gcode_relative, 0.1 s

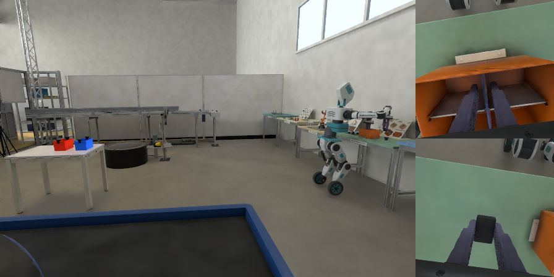R 463 -319 178, 0 0 -100, -3 100 0, 33. L 474 -26 87, 0 0 -100, -3 100 0, 24. Base. Camera -1950 -2941 596, 5 98 -19, 100 -5 -1

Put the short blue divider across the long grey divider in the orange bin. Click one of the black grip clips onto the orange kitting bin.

T1 G91 G1 X0.3 Y5.5 Z-0.1 A0.0 B0.0 C0.0 S20.0
T2 G91 G1 X0.0 Y0.0 Z16.6
